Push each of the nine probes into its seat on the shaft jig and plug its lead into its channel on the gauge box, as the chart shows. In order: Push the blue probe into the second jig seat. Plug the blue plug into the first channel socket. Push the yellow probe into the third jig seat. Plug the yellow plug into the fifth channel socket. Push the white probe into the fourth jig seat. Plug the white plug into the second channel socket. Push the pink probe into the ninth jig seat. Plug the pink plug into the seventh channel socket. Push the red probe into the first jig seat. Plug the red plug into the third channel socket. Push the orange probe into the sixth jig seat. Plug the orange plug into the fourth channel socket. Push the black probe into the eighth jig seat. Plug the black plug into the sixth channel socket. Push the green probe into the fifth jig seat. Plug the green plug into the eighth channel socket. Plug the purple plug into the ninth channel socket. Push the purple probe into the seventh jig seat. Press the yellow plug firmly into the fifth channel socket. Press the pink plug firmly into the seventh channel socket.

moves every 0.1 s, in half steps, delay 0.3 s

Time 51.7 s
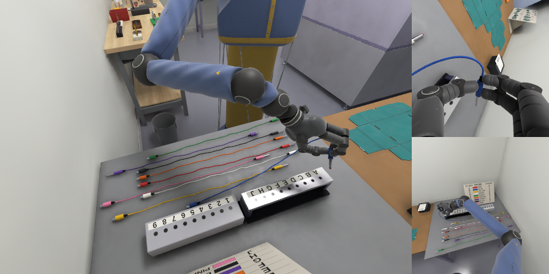C547 R594618340577561481550424459005t500485659i515512660m485512661e443582421

R491484483540530470500
R491486483540528470500
R493488483540526470500e509542531
R491488483542524469500e511538531
R491486483542522467500e515540530
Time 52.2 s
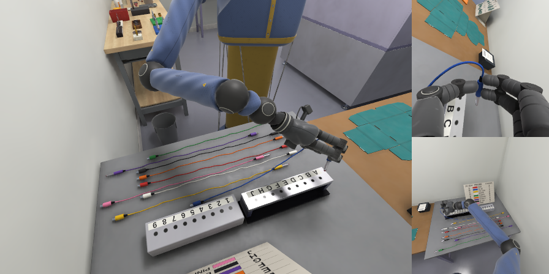C547 R591614335585547476514437424005t500485659i515512659m485512660e443594430

R491486481542522467500i500498500m500496498
R489490477544520469500
R489506477535516475500
R494538485520508485500
R499558494507504493500
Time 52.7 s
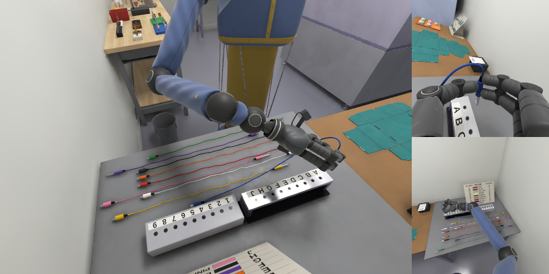C547 R588611330590533472482471406005t500485659i515513659m485512660e447605438

R502550500
R502532502
R502512502
hold
hold
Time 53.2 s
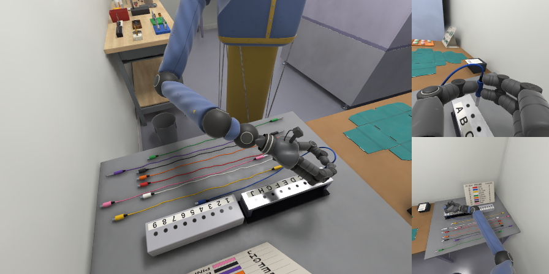C547 R586620326592526471472491404005t500485659i515512660m485512660e451612444

hold
hold
R499502504502500500500
R497510505
R497514507502500502500
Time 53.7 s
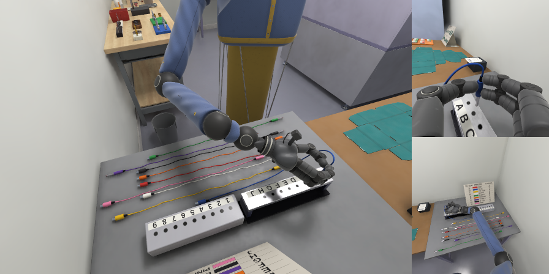C547 R586621326592526470472490405005t500485659i515512660m485512660e451613444

R497516507502500502500
R499514504
R500512502
R502506502
R502506502
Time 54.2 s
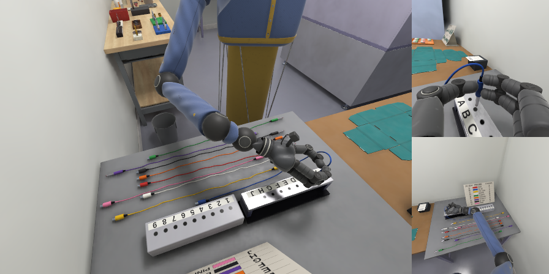C547 R585624327592526471472492404005t500485659i515512660m485512660e451613445

R502506502
R502506502
R502504502
hold
hold
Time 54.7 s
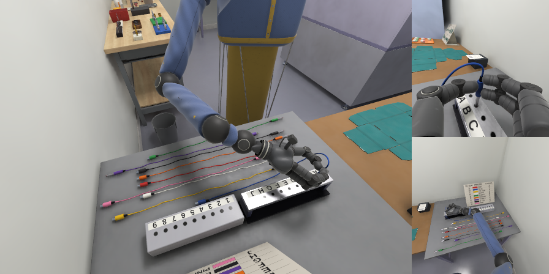C547 R585627327592526471472492404005t500485659i515512660m485512660e451614446

hold
R498498502t500504498i500497499m500495498
R497500505t500506497i500496498m500493497
R497502505t500507496
R496502503i500496498
R496502503
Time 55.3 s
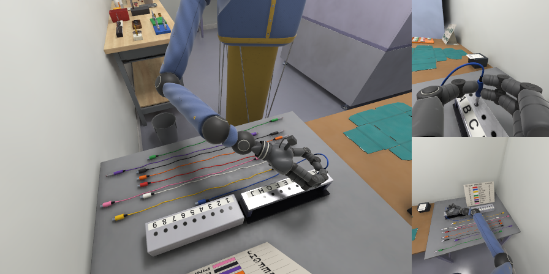C547 R585628327592526471472492404005t500485659i515512660m485512661e451614446

R498504502
R500504502
R502504502i500496498
hold
Rt500508496i500495498m500493496
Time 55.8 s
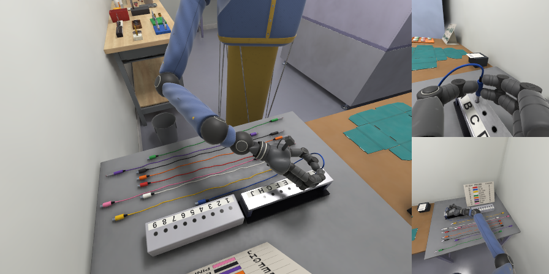C547 R584629328592526471472492404005t500485659i515512659m485512661e451615447

Rt500509495m500492495
Ri500494497m500491495
Rt500510494i500493497
R500500500
hold
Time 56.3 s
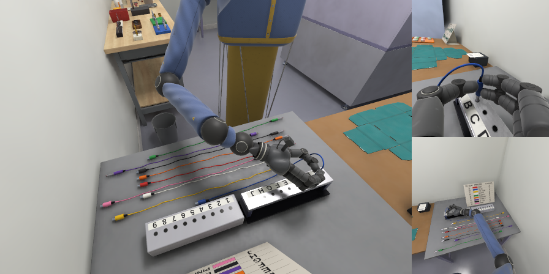C547 R584630328592526471472492404005t500485659i515512659m485512661e451615447

R500506500
R500510500
R500516502
R502514502
R500514502501500504500
R500518502503500506500e495492493
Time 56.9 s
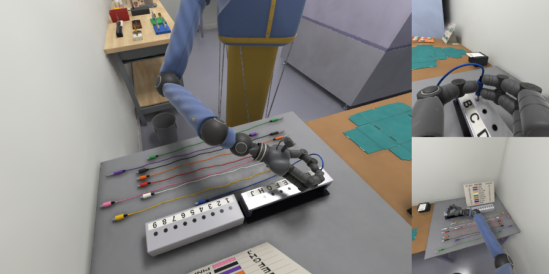C547 R583631327592526471472492404005t500485659i515512659m485511661e451615447

R500522502503500508500
R502524502501500508500
R502522502501500506500
R500518502
R500514502
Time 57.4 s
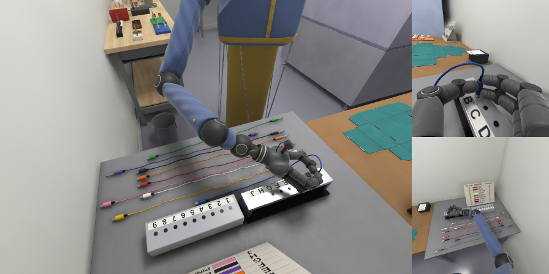C547 R583634327591529471472493404005t500485659i515512659m485511661e451614446

hold
hold
R500508502t500509495i500495498m500492495
R502502502t500502497i500501499m500500497
Rt500494499i500508501m500508498
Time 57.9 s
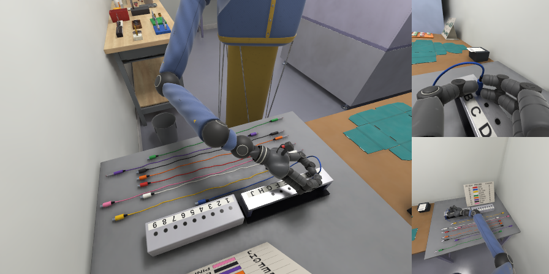C547 R584636327591530471472492404005t500485659i515512659m485511661e451614446

R500500502t500491500i500511501m500511499
R499494506t500491501i500511502m500511501
R495486509i500506501m500506501
R485484510t500499500i500502500m500502500
R477486511
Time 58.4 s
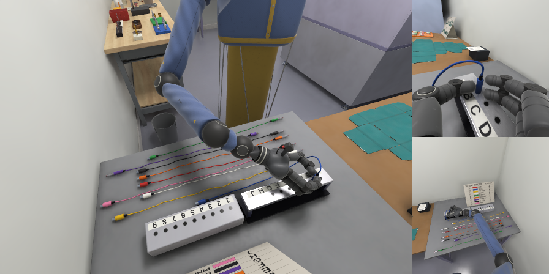C547 R583636327591531471472493404019t500478659i515520660m485519660e451614446

R470486513
R462482514
R458462514
R458442516
R455438521
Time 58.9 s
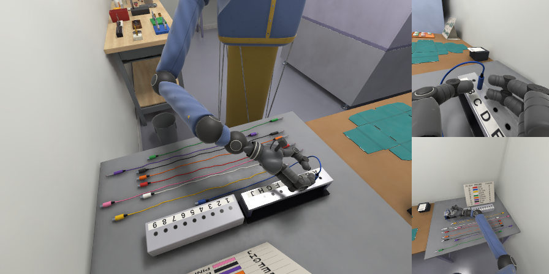C547 R577633330590531471472493404025t500476659i515523660m485523660e447614449

R454448531e450480520
R459466549e449488536
R467478564
R473486579
R472486581
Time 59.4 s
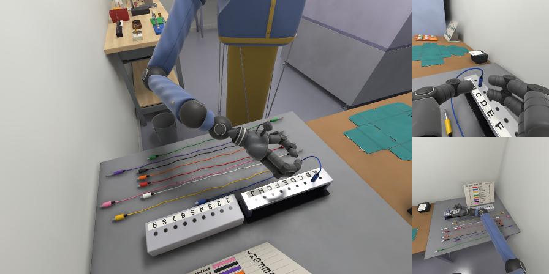C547 R565620336590532471472492404025t500476659i515523660m485523660e435610453

R458482559
R446480530496496503500
R443488500486484512500
R449496483475472522500
R458500474468464529500
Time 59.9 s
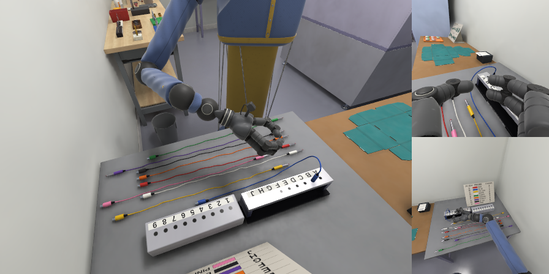C547 R555616353590532471472492404025t500476659i515523660m485523660e423610468

R462502477466462531500
R466502479468462531500
R467502481468464531500
R466500479469464533500
R466502479471464533500
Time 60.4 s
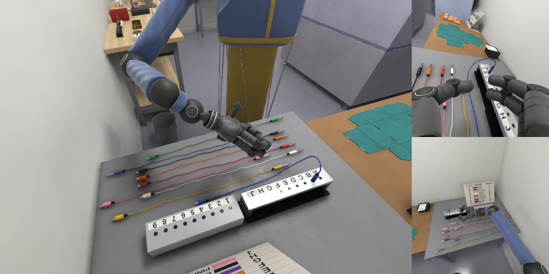C547 R542616349588545485502465406025t500476659i515523660m485523660e415595458

R468502478471462533500
R468502478473462532500
R468500476473462532500
R468502478473462534500
R468504478473462534500e511416442
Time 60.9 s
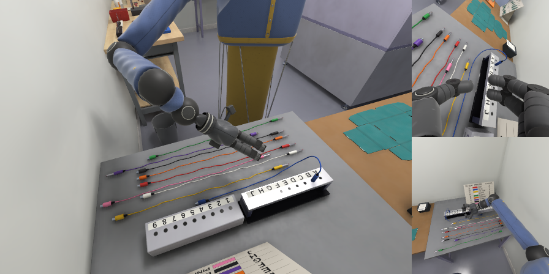C547 R533618343576565497542447426025t500476659i515523660m485523660e414576441

R468502478475462534500e507394440
R466502479477462536500e509378440
R466504479479462536500e516376443
R466506479479460537500e524376446
R466506479481460537500e534378446
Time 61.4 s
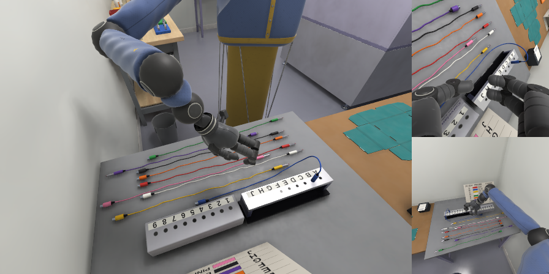C547 R523620337555584502577450460025t500476659i515523660m485523660e416555426

R468504478482462539500e545380447
R466506479484462539500e553386448
R466508479486462541500
R464512477490462542500e575410450
R464516477492464544500e591410448
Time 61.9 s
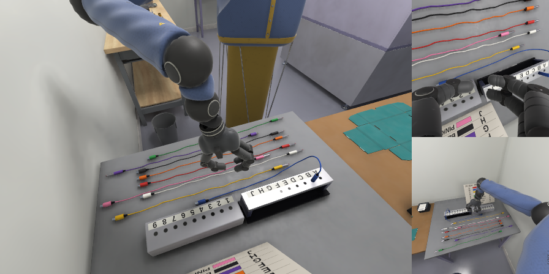C547 R513623331525597500597475498025t500476659i515523660m485523660e422523413

R464516475492466544500e586440455
R464532479495474533500e566490466
R467540481497484521500e543512477
R474542488500494510500e524524486
R485536494
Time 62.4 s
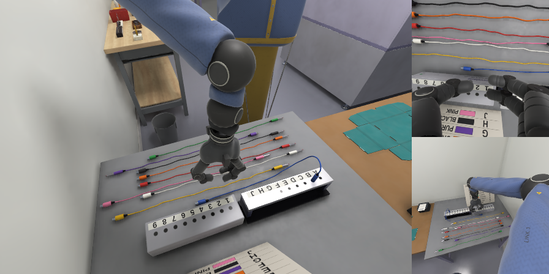C547 R502627325490599495594511531025t500476659i515523660m485523660e440500401

R496520501498500502500
hold
hold
hold
hold
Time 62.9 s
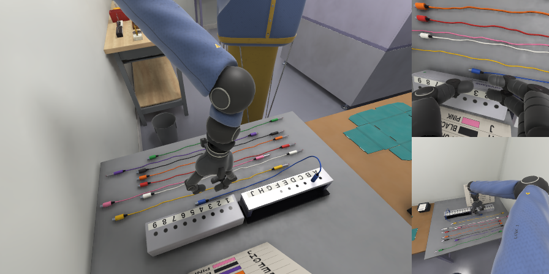C547 R497636322483598494592518536025t500476659i515523660m485523660e445503398

hold
R492512499496504499500
R479526497491506497500
R471532496489508496500
R471530496489508496500
R475532498489508496500
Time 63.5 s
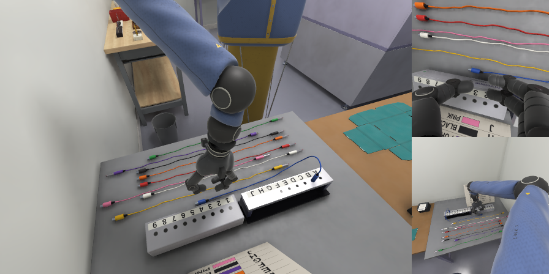C547 R496637322484598493592518535025t500476659i515523660m485523660e445504398

R475532498489508496500
R473530496489508496500
R475530496490506498500
R483530496492504499500
R493528497
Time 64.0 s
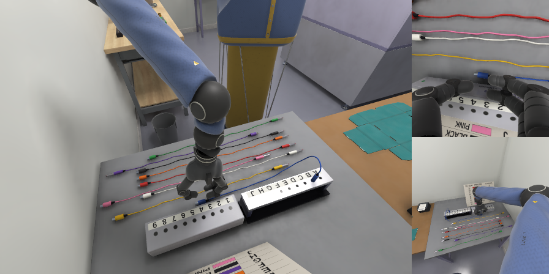C547 R489646320486598485595517526025t500476659i515523660m485523660e436511403

R499526496e504518499
R499522496e508516497
R499516496e504514499
R500512500e506514497
R502508500
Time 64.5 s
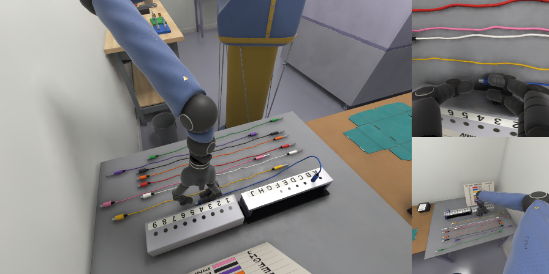C547 R485655318487597481596517522025t500476659i515523660m485523660e433516405

R500508500500500500500i500500501
hold
Ri500501502m500502502
Ri500501503
Rm500503502
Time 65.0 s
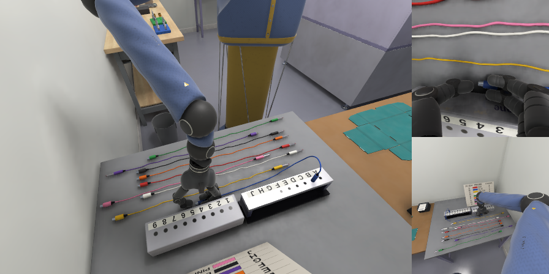C547 R484657317488597481596517522024t500476659i515522658m485522659e434518404

R498506502i500502503
R497506507500500502500i500502503m500503503
R496504515503500504500
R490504530507498505500i500502503m500504503
R487504546511496504500
R484506555511496504500
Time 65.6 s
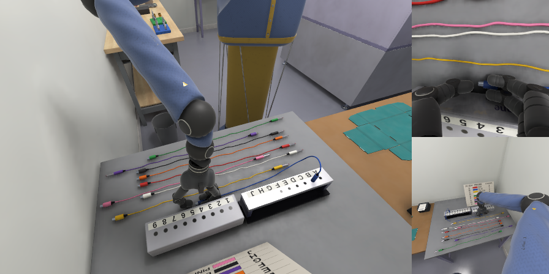C547 R484657318488597481596516522024t500476659i515522659m485522659e433518404

R482506555511496504500i500501500m500505504
R484506555513496506500
R486504553513496506500m500506505
R488504544511496504500i500500499e502500498
R491504534509498505500m500506505e502496500
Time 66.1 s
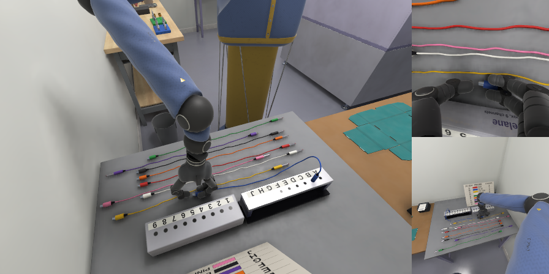C547 R481657327487598487595516526024t500476659i515524662m485521659e430517407

R495506523m500506505
Rm500507504
hold
R499506506
hold
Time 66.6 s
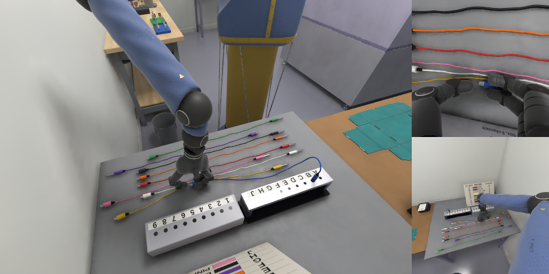C547 R478657336484599494594517529025t500476659i515523660m485522660e429515407

R502506500
R503508495
R506508487i500500501
R509506480
R511506478m500504501
R509506482
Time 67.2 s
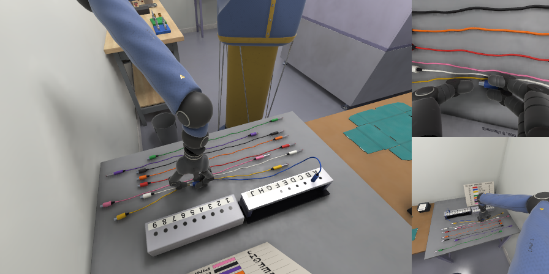C547 R478657336484599495594516529025t500476659i515523659m485524661e429515407

R505502491i500504504m500502500
R504498497m500500499
R504484501i500505505m500499499
R506472501i500505504m500498499
R505476503m500497499
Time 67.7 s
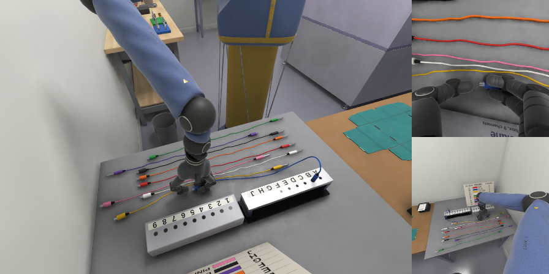C547 R480658331484599495594516530026t500476659i515520658m485527662e433516405

R503486504i500499499m500497499
Ri500498498m500497499
hold
R502496502
R507482503498504500500
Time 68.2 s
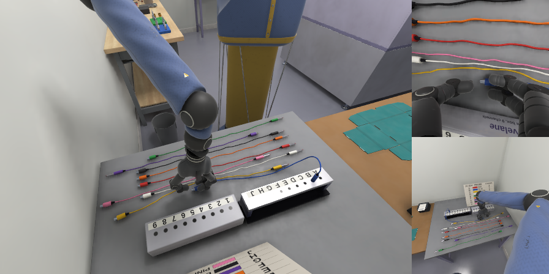C547 R480654331484599495594517530027t500476659i515525662m485525661e432514405

R511468504496514499500
R511466504491530495500
R509476505489546494500e485506508
R509482505487554494500e482510513
R509484503487556492500e483516511
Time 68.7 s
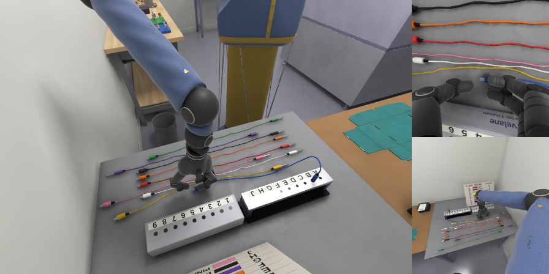C547 R481651331484598494595517525025t500476659i515523661m485523661e431512406

R507486503487554492500e478518515
R507490503489554492500e480524515
R507488503488554490500e480522515
R505492503486554490500e480522515
R505490505486554490500e480518515
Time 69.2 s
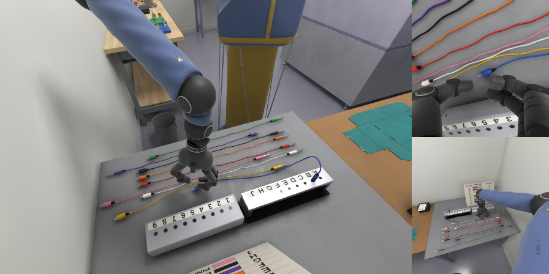C547 R483646332486599490597511478025t500476659i515523661m485523661e426514409

R507488505488554490500
R507486503488556488500
R509490505488554488500
R511488504488554488500
R511492504490552487500e488520512
